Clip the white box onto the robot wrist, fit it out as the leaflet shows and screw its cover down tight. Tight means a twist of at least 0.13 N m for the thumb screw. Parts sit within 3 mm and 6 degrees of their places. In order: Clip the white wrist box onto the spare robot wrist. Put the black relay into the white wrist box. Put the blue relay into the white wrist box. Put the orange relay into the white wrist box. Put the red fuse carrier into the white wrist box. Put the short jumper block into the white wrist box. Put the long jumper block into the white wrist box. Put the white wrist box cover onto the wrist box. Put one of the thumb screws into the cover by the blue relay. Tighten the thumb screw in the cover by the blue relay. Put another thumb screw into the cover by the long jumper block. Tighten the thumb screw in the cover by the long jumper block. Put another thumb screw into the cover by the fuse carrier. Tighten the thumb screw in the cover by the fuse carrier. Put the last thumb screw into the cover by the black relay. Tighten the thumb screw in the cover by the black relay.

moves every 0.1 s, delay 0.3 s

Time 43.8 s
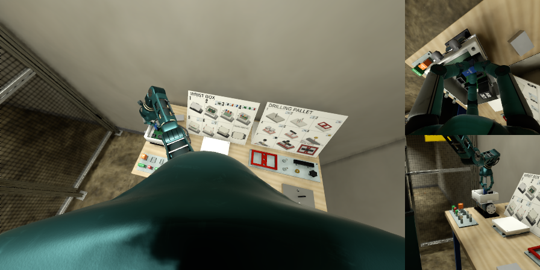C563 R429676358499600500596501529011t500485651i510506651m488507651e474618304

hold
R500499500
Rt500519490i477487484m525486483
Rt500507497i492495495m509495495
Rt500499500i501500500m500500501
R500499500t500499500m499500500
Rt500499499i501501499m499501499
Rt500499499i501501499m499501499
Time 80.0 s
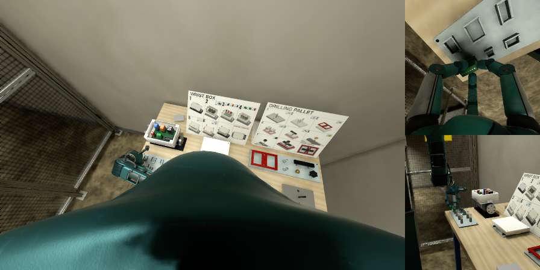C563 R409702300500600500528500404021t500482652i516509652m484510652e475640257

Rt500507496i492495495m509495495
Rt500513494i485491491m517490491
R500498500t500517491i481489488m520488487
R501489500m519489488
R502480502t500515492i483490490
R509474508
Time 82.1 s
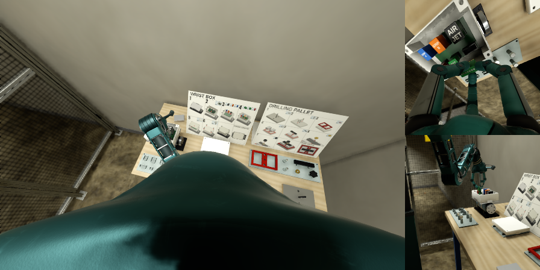C563 R448667334499600500526500404014t500485652i512507651m486508652e485640269

Rm518488489
Rm518488489
Rm518488488
Rm518488488
Rm518487488
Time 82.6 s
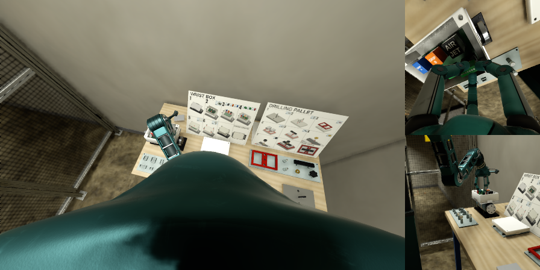C563 R450673337500600500529500404014t500485652i512507651m486508652e488641269

Rm518487488
Rt500518490i481488487m521485485
R500502500t500524485i473484480m529481478
R500504500t500525484i472484478m529481476
R500506499m530481476
R501506500i473484479m529481476
R501507500i473484479m529480476
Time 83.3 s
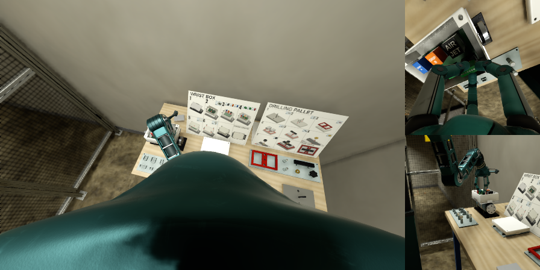C563 R450673337500600500529500404013t500485651i512507651m486508651e487641268

R501508500m529480476
R501510500m529480476
R501510500m529480476
R501511499m529480476
R500514500m529480476
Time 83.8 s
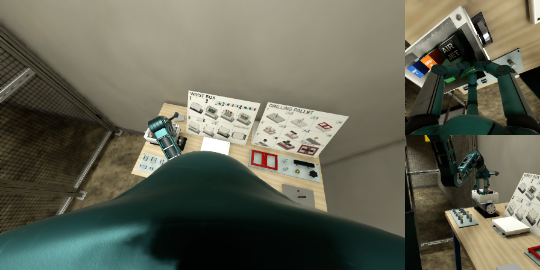C563 R450676337500600500529500404012t500486651i511507651m487508651e488641267

R500515500m529480477
R500516500t500524486i472484478
hold
R500515500498500499500
R500511500
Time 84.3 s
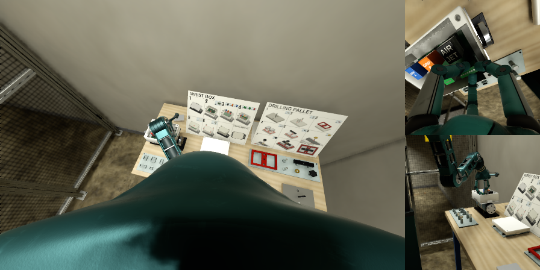C563 R450678338499600501529502404012t500486651i511507650m487508651e488642268

R500506500
R500502500
R500500500
R500499500
hold
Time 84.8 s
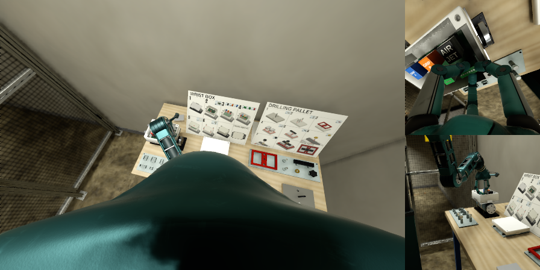C563 R450677338499600501529501404012t500486651i511506650m487508651e488642267

hold
Rt500519490i478487485m524486484
Rt500507497i492495496m509495496
Rt500499500i501500500m499500500
Rt500499500
Rt500499499i501501499m499501499
Rt500498499i501501499m499501499
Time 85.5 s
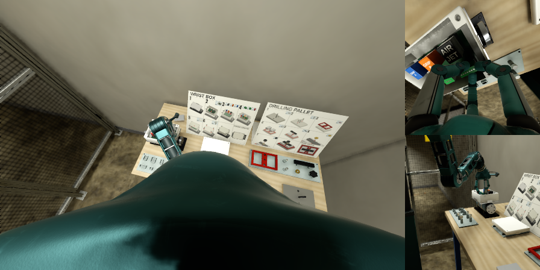C563 R451677337500600500529500404014t500485652i512507651m486508652e489642267

Ri502501499
Rt500498500m499501500
Rt500499500
hold
R500498500t500499501i502501502m499501501
R500493500t500498501i503502502m498501501
R500487500t500498501i503502502
R500481500t500498501
R500478500i502501501
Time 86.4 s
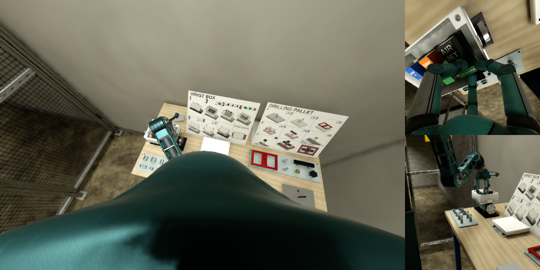C563 R451677337500600500529500404021t500481651i515509650m483510651e488642267

R500480500
R500485500
hold
R500497500
hold
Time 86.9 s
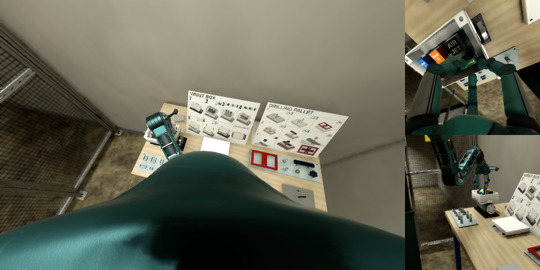C563 R451668337500600500529500404027t500478653i519511653m482511652e487640270

hold
R496500506500508500500t500497500i502501500m497502501
R492500514500517500500t500492500i507504500m492504501
R487499522500528500500t500487500i512507500m488507501
R485499528500536500500t500484500i515509500m485509500
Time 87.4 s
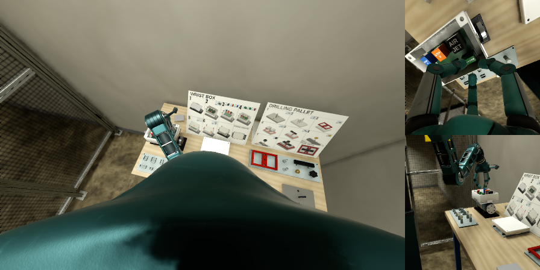C563 R451666337500600500529500404027t500478653i519511653m482511652e486640271

R482498532501541500500t500482500i516509500m484509500
R482498533501542499500t500482500i516509500m484509500
R481498533500543500500t500482500i516510500m484509500
R482498532500542500500t500482500i517510500m483510500
R485498528501537500500t500482499i517510499m483510499
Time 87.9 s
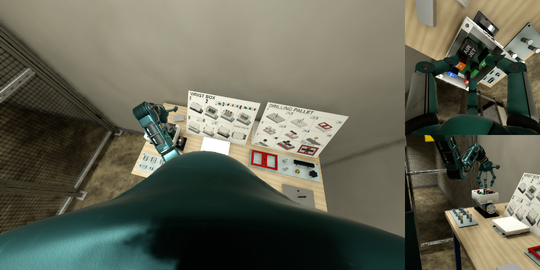C563 R444665348500600500478499402063t500460653i534520653m466520653e476633281

R487499524501532500500t500482499i516509499m483510499
R490499520501529500500t500481499i516509499m484509499
R494499515502529501500t500487501i514508500m486508500
R498500509504530503500t500492501m491505500
R501500505506531505500t500495500
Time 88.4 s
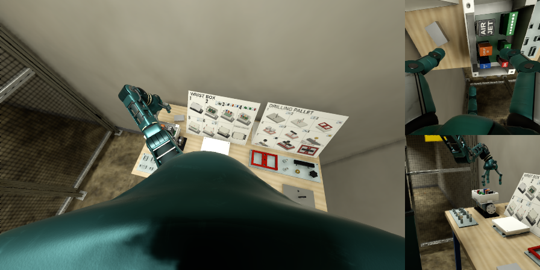C563 R436665363500600500421500439120t500431652i559534653m441534653e461613299

R502500504507531506500t500498500
R503500503507530507500
R503500503506530508500
R503501504504530508500
R502500507502530508500
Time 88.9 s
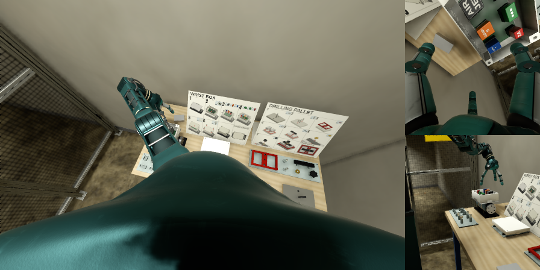C563 R434664369495600509401496488148t500415653i573542653m427542653e457600308

R500500509503530509500
R499500512504530511500
R500500512505529512500
R500499512504529512500
R501500509502529512500
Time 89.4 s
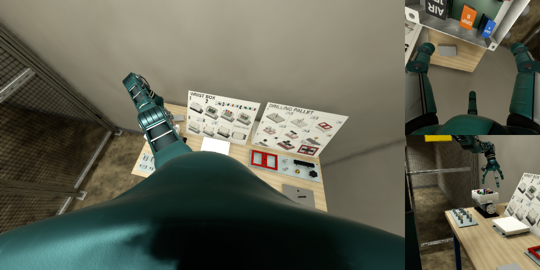C563 R435664372489597521410482540148t500416653i573542653m427542653e460597311

R502500508500528512500
R504501505498528511500
R505500503495528510500
R506500500493528509500
R507499498492528508500
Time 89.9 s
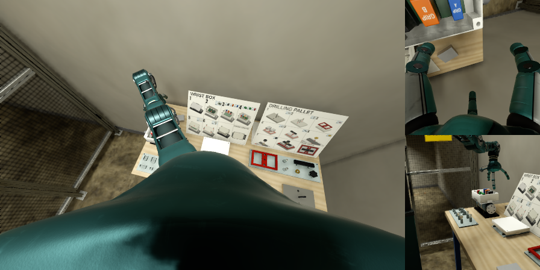C563 R435664377484593533447464577148t500416653i573542653m427542653e466598314

R509500495490529506500
R510500493488529504500
R510499492487529503500
R510500493488530503500
R510500495489532503500
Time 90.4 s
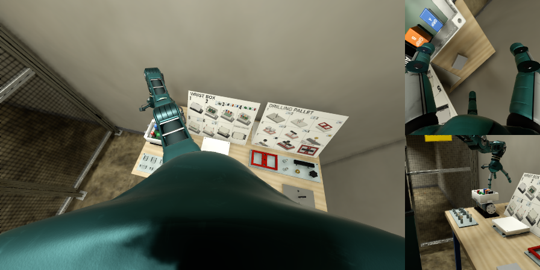C563 R438664377486595529498470595148t500416653i573542653m427542653e471598317

R509500497489533502500
R508499500491532502500
R508500501493531501500
R510501500493530499500
R513501498492530499500
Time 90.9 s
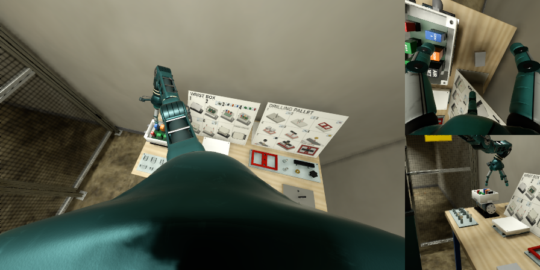C563 R443664374494599514551491586148t500416653i573542653m427542653e477598319

R521502494493528499500
R531503489495525499500
R540503482497522499500
R547504477499520500500
R551505474500520500500
